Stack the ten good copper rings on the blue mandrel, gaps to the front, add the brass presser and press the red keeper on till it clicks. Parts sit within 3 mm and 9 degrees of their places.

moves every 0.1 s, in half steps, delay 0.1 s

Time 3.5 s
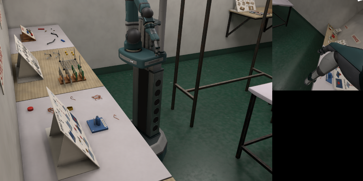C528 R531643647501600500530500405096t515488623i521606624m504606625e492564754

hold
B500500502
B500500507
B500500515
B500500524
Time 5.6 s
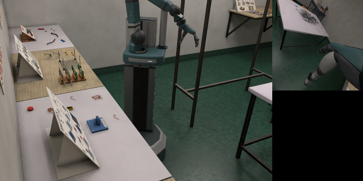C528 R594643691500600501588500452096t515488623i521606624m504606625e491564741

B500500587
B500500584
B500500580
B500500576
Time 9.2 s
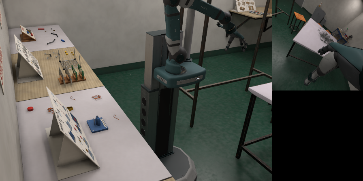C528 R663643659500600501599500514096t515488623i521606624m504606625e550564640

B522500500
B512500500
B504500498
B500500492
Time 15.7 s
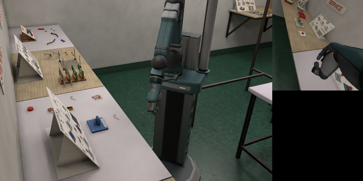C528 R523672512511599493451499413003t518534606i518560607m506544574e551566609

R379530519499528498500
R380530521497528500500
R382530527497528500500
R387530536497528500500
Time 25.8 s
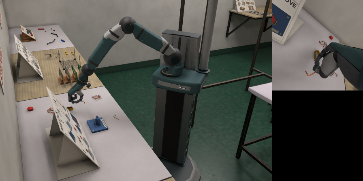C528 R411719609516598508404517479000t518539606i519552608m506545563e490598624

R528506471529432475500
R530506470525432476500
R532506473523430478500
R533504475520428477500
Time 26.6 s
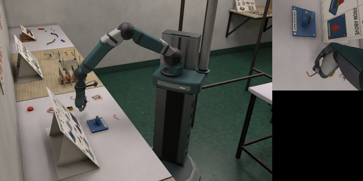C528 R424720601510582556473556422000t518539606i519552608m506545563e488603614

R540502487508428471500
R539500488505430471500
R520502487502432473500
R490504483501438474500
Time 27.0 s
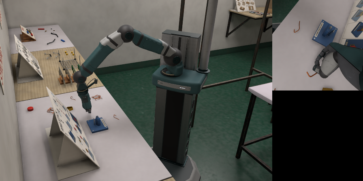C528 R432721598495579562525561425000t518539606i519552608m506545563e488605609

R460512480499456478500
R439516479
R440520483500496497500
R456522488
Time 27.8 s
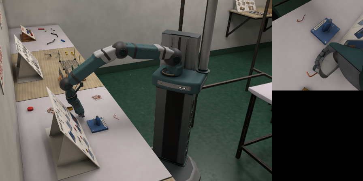C528 R418726593489580559551556434000t518539606i519552608m506545563e480628605

Rt501510494
hold
hold
R504510499501506502500
R509518498502510503500
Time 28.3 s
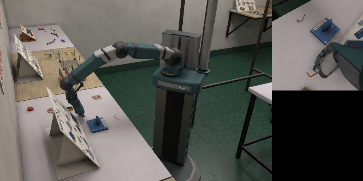C528 R418726593489580559550556434000t518539606i519552608m506545563e480627605

R508518497
R502510499t501507496i502492495
Rt500503499i500497499
Rt500499500i500501500
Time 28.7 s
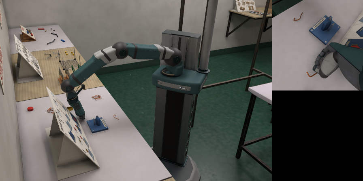C528 R419729593491579560547557432000t518539606i519552608m506545563e480628605

Rt500497500i500503500
Rt500494501i499506500
Rt500494500i499508500m500499505
Rt500498500m500499506
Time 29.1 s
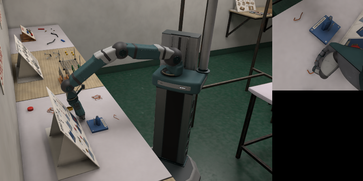C528 R419729593490579560547557432000t518535607i519555608m506545563e480628605

Ri499506500m500499508
Ri499505501
Ri499505501m500500505
Rm500500502
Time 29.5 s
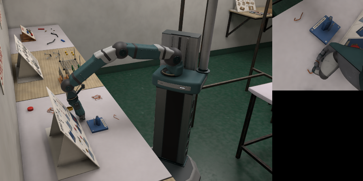C528 R419729593490579560547557432002t517534607i518558607m507543571e480628605

Ri499505502m500500502
R502504496
R502502496
R502496496
R502486496i499505503
R504474499
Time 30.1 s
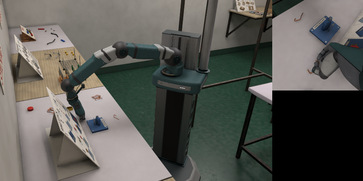C528 R419728593491579560547557432003t518534607i518562608m507543574e480628605

R510464503500502500500i500498500
R528464511500506503500i501496499
R544470515500514507500i501496498
R532484516500534517500
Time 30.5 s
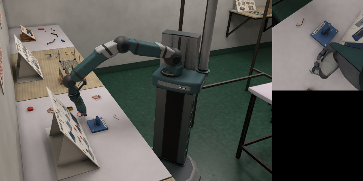C528 R423722594491579560544558431003t518534607i518561609m507543574e482620606

R507496512499556526500
R488504511496568528500
R480506510493572528500
R479504508491572527500
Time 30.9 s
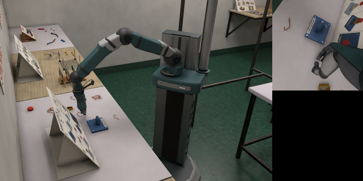C528 R424721596502579561503561421002t518534607i518560608m507543574e486609609

R478504507486570528500
R479504508483570528500
R480506510481570527500
R480506507478570527500
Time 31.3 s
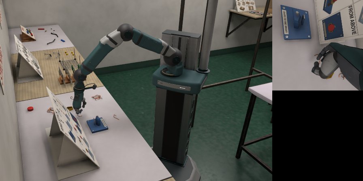C528 R420722598514586549452549427002t518534607i518560608m507543574e487605613

R482506509475568524500
R482504509472568523500
R482506509468566524500
R483506510465564524500
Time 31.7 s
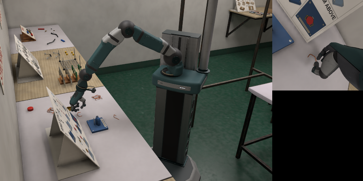C528 R416724599517596524415526454002t518534607i518560608m507543574e489601616

R483508510464562522500
R486510508466554521500
R489516508470544517500
R492524506478530511500
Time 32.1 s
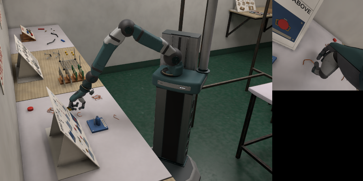C528 R413725599505600494401505489002t518534607i518560608m507543574e489600619

R495530504488516507500
R498522501495506504500
R500508500498502501500
hold
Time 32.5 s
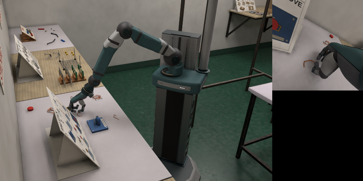C528 R412730599500599486400500500002t518534607i518560608m507543574e486604619

hold
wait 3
R501508502
R501516502
R501518502
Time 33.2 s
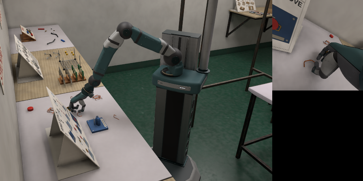C528 R412731600500599486400500500002t518534607i518560608m507543574e486604619

R498514501
hold
Ri500499500
R500506500t500502499i500496499m500500498
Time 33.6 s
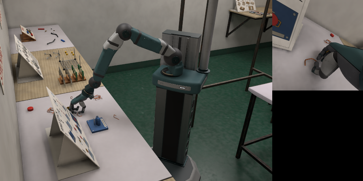C528 R412733600500599486400500500002t518535606i518560607m507543574e485606619

Rt501507496i501492496m500500497
Rt501512494i502488494m500500497
Rt501512494i502489494m500500497
Rt501510496i502491496m500500497
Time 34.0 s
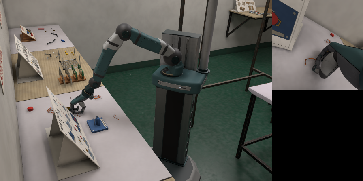C528 R412733600500599486400500500000t518539603i519553605m507543571e485606619

Rt501511495m500500497
Ri501490494m500500497
Rt501511494m500500497
Ri502489494m500500497
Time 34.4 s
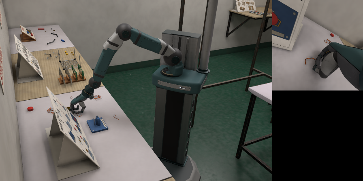C528 R412733600500599486400500500000t518540604i519553606m507543567e485606619

R500504500500500500500
Rm500501498
hold
hold
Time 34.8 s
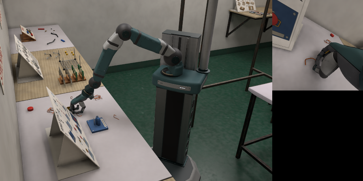C528 R412733600500599486400500500000t518540605i520553606m507544564e485606619

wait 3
R503498500
R503490500t501509494i501491494m500501499
R500478500t501508495i501493495
R500466497t500503498i500497498
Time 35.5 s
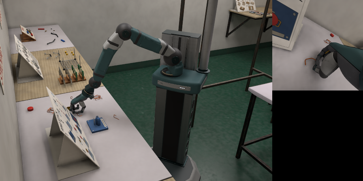C528 R412732600500599486400500500000t518540605i520553607m507545563e485605619

R507452492498500501500t500502499i499498499
R516442485497500502500
R540442467494498505500
R563448447490496507500t500504499i500496499
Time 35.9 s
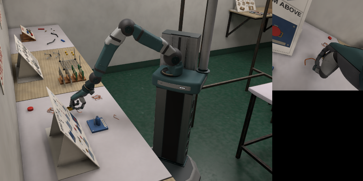C528 R413723598499599485400499500000t518540605i519553607m507545563e490598619

R576458435489494508500i501496498
R580466430487494510500t501505498i501495497
R581470428484492509500t501506496i501494496
R580472427486492508500t501507496i501493495
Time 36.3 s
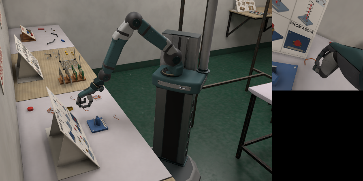C528 R427714586493597477400492497000t518540606i519553607m507545563e499588615

R571480434486492505500t501508495i502492495
R559494445488492504500t501509495i502491494
R538514464492494503500
R518526481t501508496i500493495
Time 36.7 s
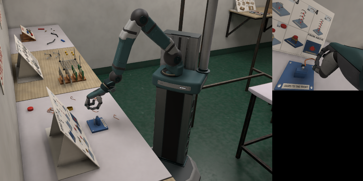C528 R441710574490594468401487493000t519540606i521553607m507545563e506584610

R507522492t500504498i500496497
hold
Rt501503498
hold
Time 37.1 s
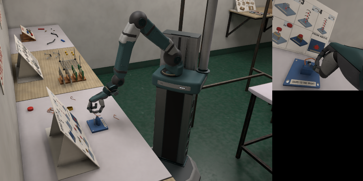C528 R444713571489594467401486491000t518540606i519553607m507545563e504586607

hold
hold
hold
R503510500496504498500
R504518502493506498500
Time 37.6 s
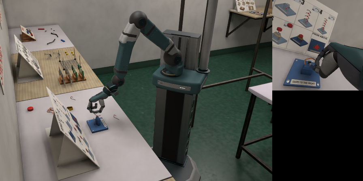C528 R444713571490594467401486491000t518540605i519553607m507545563e504586607

R504520502495506496500
R501516502
R501512502500500500500
Rt500503499i500497498
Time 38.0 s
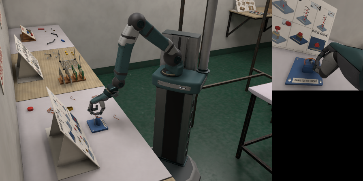C528 R445717571490593464401488495000t518540605i519553607m507545563e502589606

R500502500t500501500i500499500
Rt500499500i500501500
Rt500496500i500503500
Rt500494500i499506499
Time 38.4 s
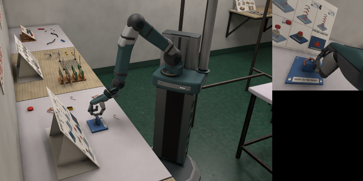C528 R445718571490593464401487495000t518539606i519553607m507545563e501590606

Rt499485501i498517500m500499505
Rt499486501m500498507
Rt499488501m500498507
Rt499493500m500500506
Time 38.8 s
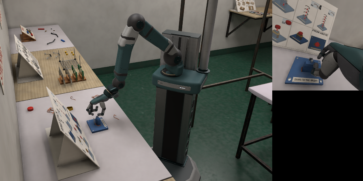C528 R445718571490593464401487495014t517527606i517567607m507544567e502589606

Rt500498500m500500505
Rt500501500
hold
hold
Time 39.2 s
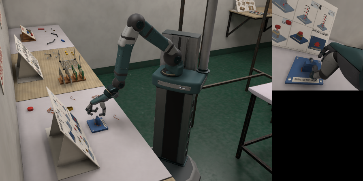C528 R445718571490593464401487495020t517522606i517571607m507543574e501590606

hold
R500492500
R500486500t500506500i500495501
R500480500t500507500i500498500
R500476500t501506498i501495498m500500499
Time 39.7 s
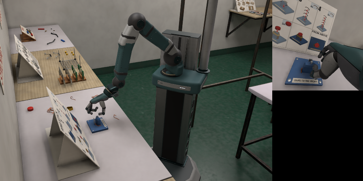C528 R445716571490593464401487495016t517525606i517568608m507543574e502588607

R497470502t501507500i501495500m499500500
R491468504500500503500i500496501
R473470511501500512500t500499501i500496501m500500501
R454476519501500522500t500499500i500496500
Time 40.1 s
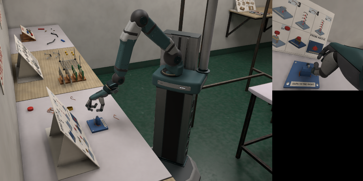C528 R443710572488593464401486495006t518533606i518564608m506543574e506584609

R435482527502500529500t500501500
R424490532505500534500t500502500i500499500
R417494536508500537500t500505497i501494497m500500498
R412498536509500536500t500501500i500499500m500501500
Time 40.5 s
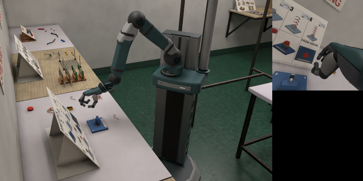C528 R429706578469589467406466494004t518533606i518561608m506543574e502587611

R406504538513502528500t500502499i500497499m500500499
R401510542520502520500t500498501i500502501m500500501
R399516542522502513500t500499501
R397520543525500506500i500502501
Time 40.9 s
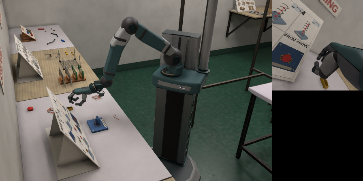C528 R409707586454586477414450489002t518534606i518559607m507543573e493596614

R399524542526500498500
R401528542527498492500
R407532540525498483500
R414536535525496476500
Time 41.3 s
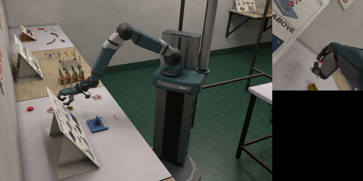C528 R388713594456589492413455480003t518534607i518560608m507543574e486605617

R417536533524496472500
R421538532523494470500
R432538529519494473500
R446536521513494478500
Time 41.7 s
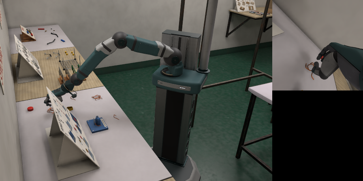C528 R372721601474596507407477471003t518534607i518560608m507543574e479618620

R465536514509496486500
R483532508
R494520505502500499500
R498508501
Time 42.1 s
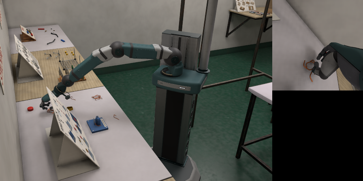C528 R366728604483598512406488468003t518534607i518560608m507543574e475633621

hold
hold
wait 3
R500510500
R500520500
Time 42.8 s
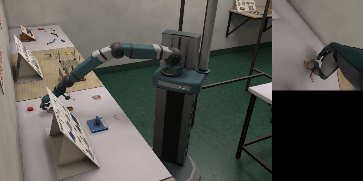C528 R366728604483598512406488468003t518534607i518560608m507543574e475634621

R502520499
R500512500
hold
R500502500
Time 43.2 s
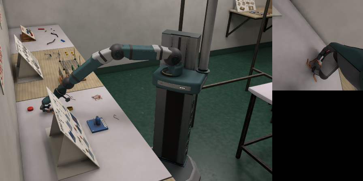C528 R366732604483598512406488468003t518534607i519560608m507543574e475637621

Rt500505500i500495501
Ri500495500
Ri500495500
Ri501495500
